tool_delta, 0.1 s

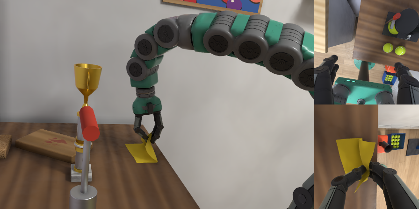R 26 370 896, 21 98 7, 93 -22 30, 0, tips 0 -9 146, 12 3 147, -12 4 147. L 175 137 147, 0 100 0, -44 0 90, 126, tips 0 75 145, 12 -74 147, -12 -74 147. Camera 426, 4 27 96, 99 -13 0

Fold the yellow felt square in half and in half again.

R502489502485500501500t500504498i500495498m500498498 L500500500
